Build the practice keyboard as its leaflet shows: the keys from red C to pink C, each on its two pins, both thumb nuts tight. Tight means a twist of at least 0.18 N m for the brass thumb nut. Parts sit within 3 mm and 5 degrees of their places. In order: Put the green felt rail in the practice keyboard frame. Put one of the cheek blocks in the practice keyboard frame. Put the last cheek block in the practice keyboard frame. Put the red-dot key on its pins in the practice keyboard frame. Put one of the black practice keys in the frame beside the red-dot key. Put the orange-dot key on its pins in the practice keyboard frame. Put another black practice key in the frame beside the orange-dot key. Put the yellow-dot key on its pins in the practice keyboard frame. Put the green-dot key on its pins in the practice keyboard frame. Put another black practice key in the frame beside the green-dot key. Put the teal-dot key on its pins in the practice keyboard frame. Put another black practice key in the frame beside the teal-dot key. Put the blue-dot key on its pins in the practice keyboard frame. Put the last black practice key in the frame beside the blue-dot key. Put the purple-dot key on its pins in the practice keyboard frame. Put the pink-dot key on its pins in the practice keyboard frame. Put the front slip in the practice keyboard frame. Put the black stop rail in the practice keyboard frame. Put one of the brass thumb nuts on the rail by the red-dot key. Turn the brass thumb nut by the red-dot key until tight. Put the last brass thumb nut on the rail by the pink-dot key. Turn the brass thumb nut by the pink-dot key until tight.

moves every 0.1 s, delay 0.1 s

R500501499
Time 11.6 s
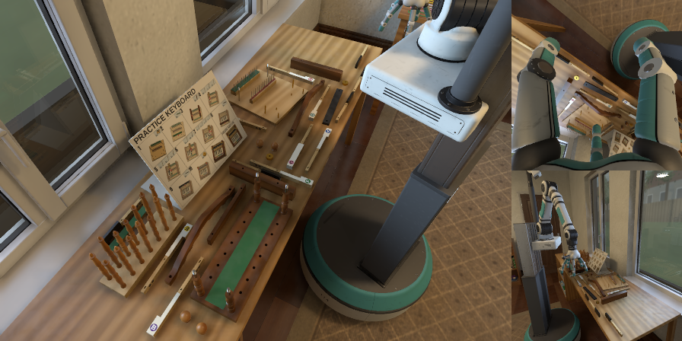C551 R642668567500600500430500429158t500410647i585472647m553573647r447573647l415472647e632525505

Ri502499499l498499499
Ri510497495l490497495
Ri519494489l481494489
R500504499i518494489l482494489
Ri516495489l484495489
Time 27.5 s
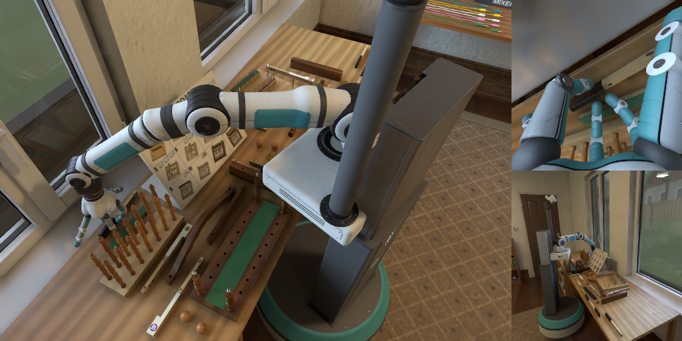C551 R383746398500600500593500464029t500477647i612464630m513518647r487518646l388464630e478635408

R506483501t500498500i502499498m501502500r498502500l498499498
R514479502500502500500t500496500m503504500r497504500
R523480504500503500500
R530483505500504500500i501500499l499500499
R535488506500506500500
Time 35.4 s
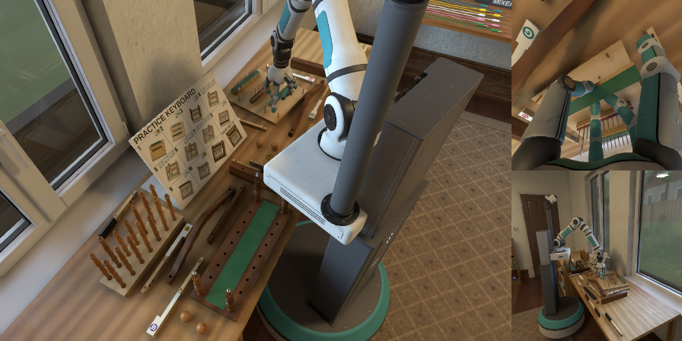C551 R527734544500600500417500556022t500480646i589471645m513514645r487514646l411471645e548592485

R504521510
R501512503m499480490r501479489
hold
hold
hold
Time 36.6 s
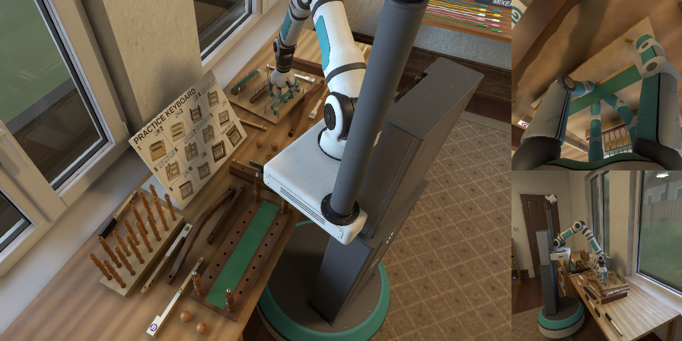C551 R529741548501600501419500559022t500480646i589471645m513514646r487514646l411471645e547597488

R501502499501500500500
R500504499502500501500
R500506499503500501500m496481489r504480488
R501506499503500501500
R502506499
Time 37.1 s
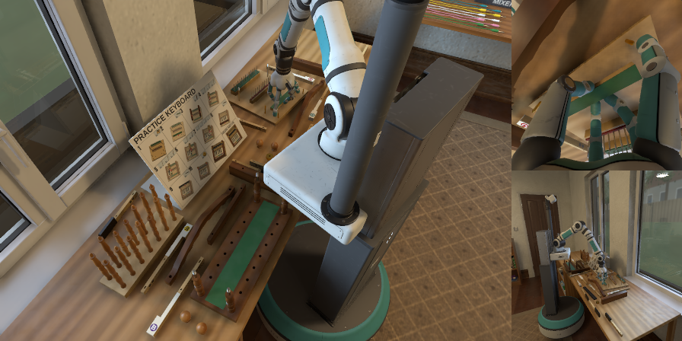C551 R529743547500600505419497559022t500480646i589471645m513514646r487514645l411471645e547597488

R502505500
R502505501
R501506500
R501506500t500528480m495481489r505480488
R501505500
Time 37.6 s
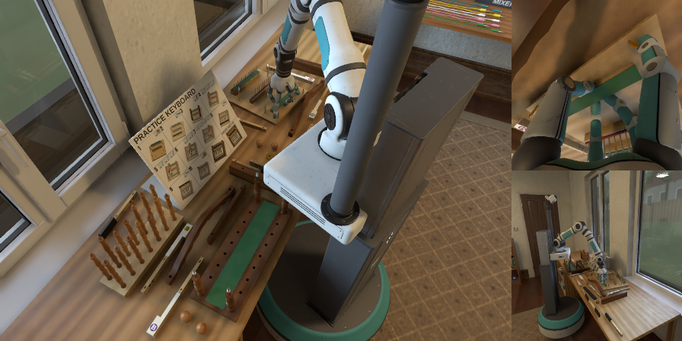C551 R529745547500600505419497559022t500480646i589471645m513514646r487514645l411471645e547599489

hold
hold
Rt500523485m493486492r507485491
Rt500509495m498494497r502493497
Rt500499500m501500500r499500500
Rm501500500r499500500
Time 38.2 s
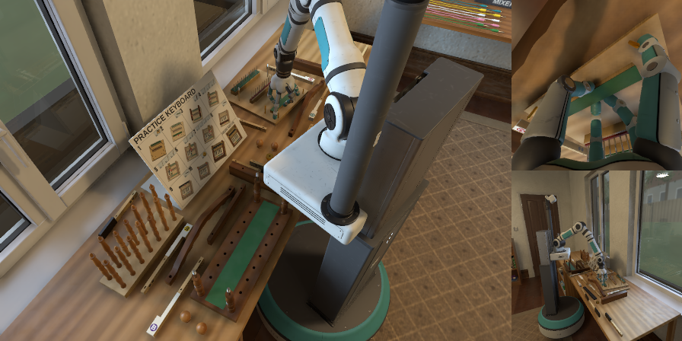C551 R529746548500600505419497559023t500480646i589471645m512515646r487515646l411471645e547599490

hold
R502501500t500500499m501500499r499500499
Rt500498499m502502499r498501499
Rt500497499m503502499r497502499
hold
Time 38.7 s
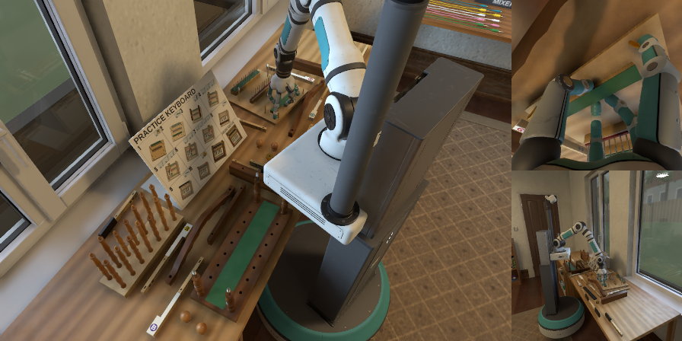C551 R529746548500600505419497559028t500477645i589471645m514517645r486517645l411471645e547599490

Rt500500501m501501500r499501500
R501501500
hold
hold
hold
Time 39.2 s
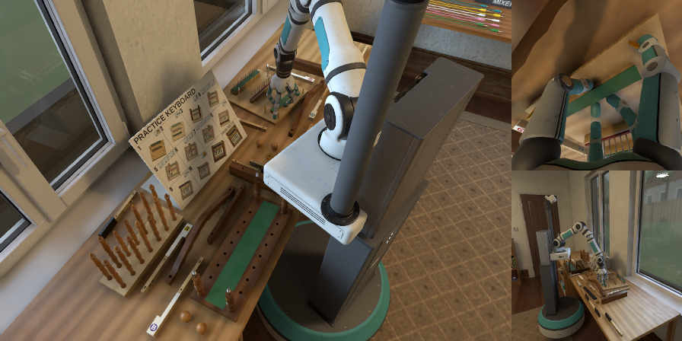C551 R529746548500600505419497559031t500477646i589471645m515518645r484518645l411471645e547599490

R501499500
R501484500i500499500
R502466500i502499499m500500501l498499499
R502455500t500499500i511496494m500502501r500502501l488496494
R502456499t500498500i513496492l484495491
R501472499i513496492r500503501l485495490
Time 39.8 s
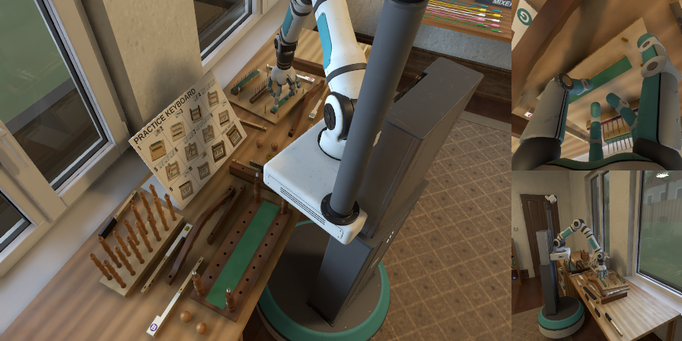C551 R529730547500600506419497558032t500476646i595469642m515519646r484519646l405469642e549587481

Ri511497492m500502501l488496491
R501501501i509498494l491497492
Ri507498495l493498494
Rt500499501i505498496
Ri503499497 B499493500
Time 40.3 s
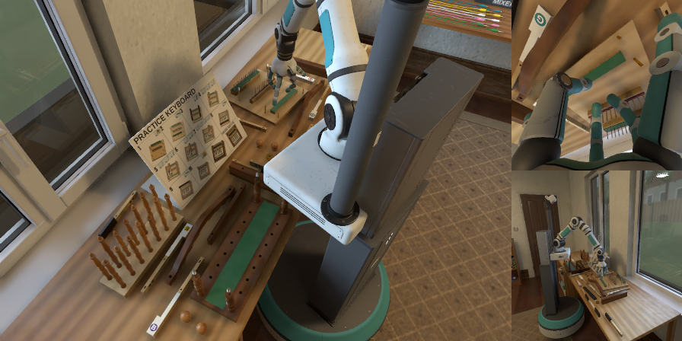C551 R529726547500600505419497558035t500475646i611464631m515521647r484521646l389464630e549586480

B498479500
B497463500
B497452501
B497445501
B496444501
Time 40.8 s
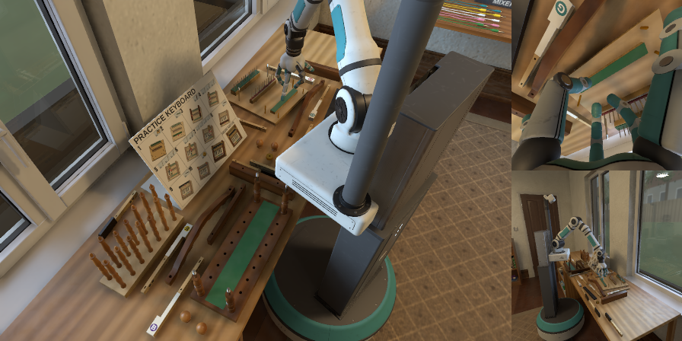C551 R540726556500600505419497559036t500474647i612464629m515521647r484521646l388464629e560587490

B496448500
B497457500
B498470500
B499486500
hold
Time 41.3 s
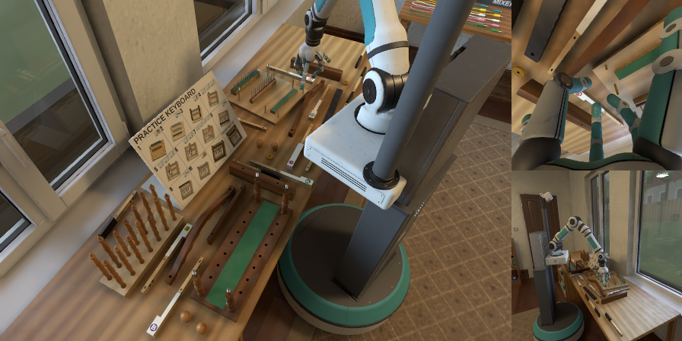C551 R559726574500600505419497559036t500474647i613464629m515521647r484521646l388464629e580586506

hold
hold
hold
hold
R502501500
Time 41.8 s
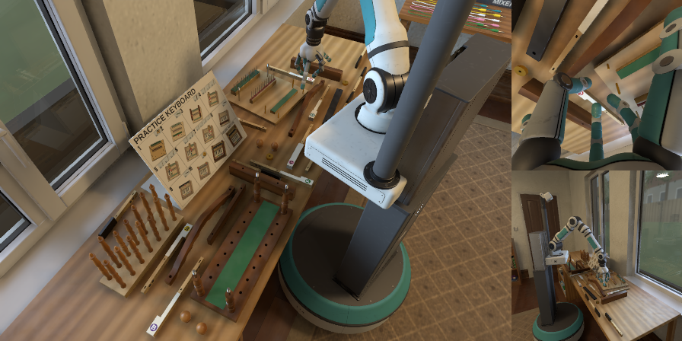C551 R559726573500600505419497559036t500474647i613464629m515521647r484521646l388464629e579586506

hold
hold
R499495494500501500500
R495489485500502500500
R489489473500504500500
R485494461499507500500
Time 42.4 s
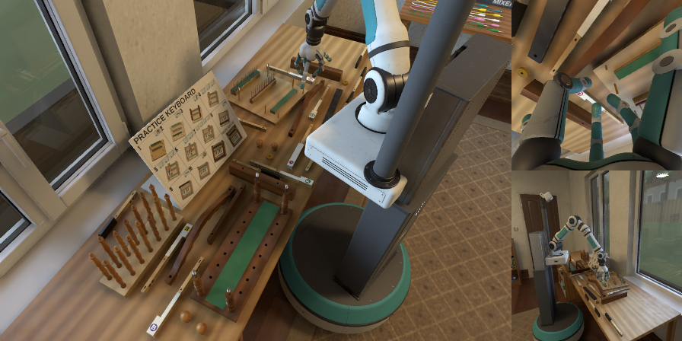C551 R557723569500600506420497560036t500474647i613464629m515521647r484521646l388464629e578582502

R481498450499511501500
R479500444499514501500
R477502442499517500500
R476504441499520500500
R477505441499522501500
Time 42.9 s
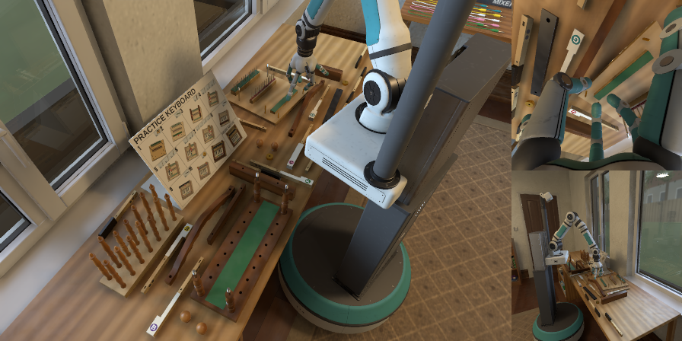C551 R545722540502600505438497578036t500474647i613464629m515521647r484521646l388464629e572573488

R477504441498523502500
R477503441498524502500
R476504441498525501500
R476504441498525501500
R476504441498525502500
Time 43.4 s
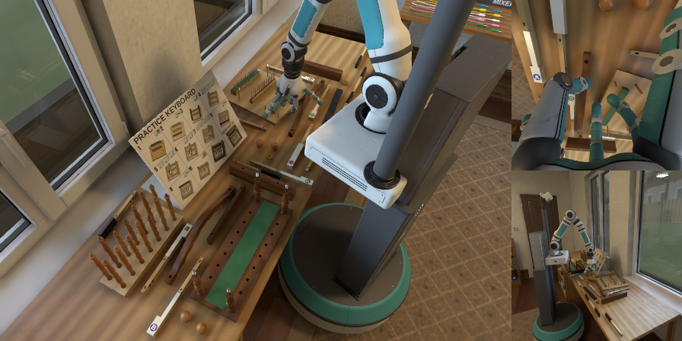C551 R531724508502600503478498598036t500474647i613464629m515521647r484521646l388464629e564569474

R476503441498524502500
R476503441499524502500
R475504441499523502500
R475504441498521501500
R475504441498518501500
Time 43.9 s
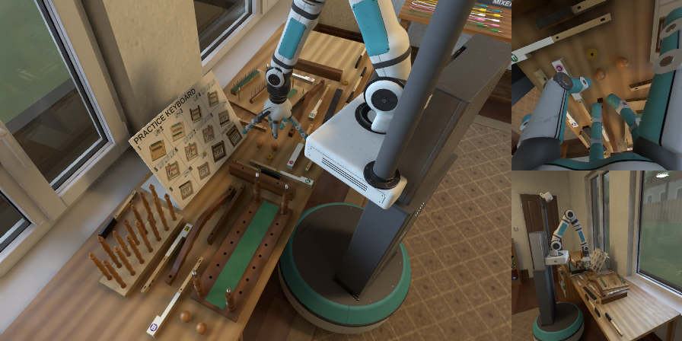C551 R518725476501600501522498598036t500474647i613464629m515521647r484521646l388464629e555568459

R476504442499516502500
R479503448499513502500
R483502457499509501500
R487502468499506501500
R491502478499503501500
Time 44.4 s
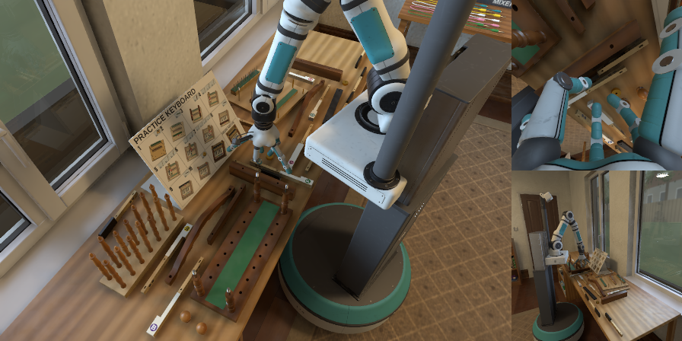C551 R506727449500600501545499589036t500474647i613464629m515521647r484521646l388464629e550570445

R496501489
R499500497
hold
R501500501499501500500
hold
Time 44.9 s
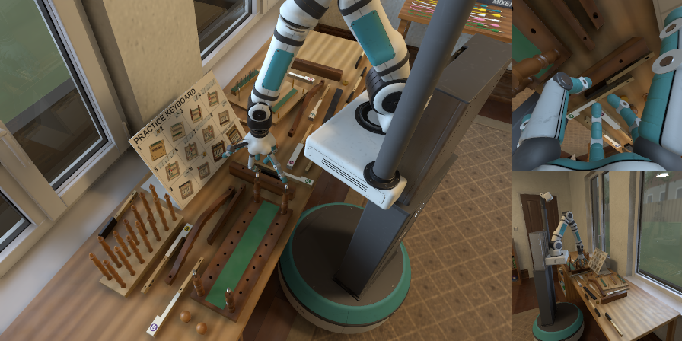C551 R504727444500600500547500588036t500474647i613464629m515521647r484521646l388464629e549570444

R501501500
R501502500t500499500m501501500r499501501
R501509499t500497500m502503500r498503501
R501517498
R501524498r499502500
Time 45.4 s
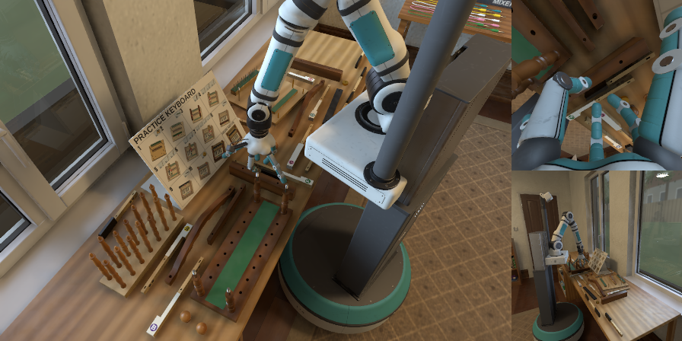C551 R504729444500600500547500588040t500472647i613464629m516522647r483522647l388464629e546573444

R502526499
R502524499
R501521500t500503500m499498500r502498500
R501515500t500506500m497495500r504495500
R501510500t500509500m495492500r506492500
